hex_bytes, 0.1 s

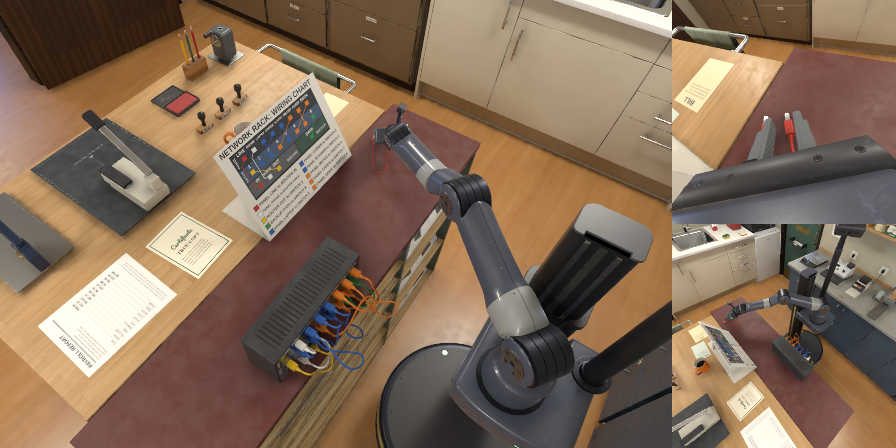R 174 1074 1127, -5 65 76, 100 0 6, 27. Base. Camera 2005, 0 82 58, 100 0 0

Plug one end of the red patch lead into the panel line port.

7EB800812800800800C01800800800
